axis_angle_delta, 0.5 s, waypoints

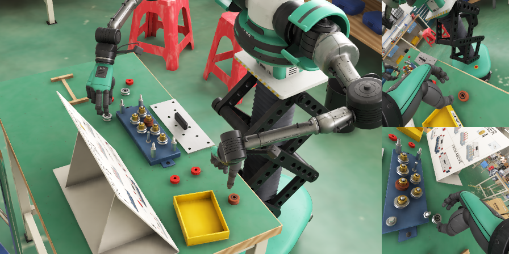R 549 -126 55, 0 0 -100, 61 79 0, 44, tips 15 18 124, 24 76 125, 6 76 125, -10 40 66, -22 39 60. L 373 330 68, 1 1 -100, 48 88 1, 41, tips 15 -18 124, 24 -75 126, 7 -75 125, -10 -40 65, -21 -39 58. Base. Camera 997 1161 1053, -40 -67 -62, -88 48 5

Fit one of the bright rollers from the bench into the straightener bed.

right position: -0.2 -0.3 -0.1; rotation: -0.04 -0.02 1.00 3.3; gripper: 4.3; thumb: 0.0 0.0 0.0; index: 0.0 -0.1 0.0; middle: 0.0 -0.1 0.0; ring: 0.0 0.0 0.0; little: 0.0 0.0 0.0
left position: 0.1 -7.3 2.4; rotation: -0.01 0.01 -1.00 16.2; thumb: 0.0 0.0 0.0; index: 0.0 0.0 0.0; middle: 0.0 0.0 0.0; ring: 0.0 0.0 0.1; little: 0.0 0.0 0.2
base: 0.0 0.0 0.0
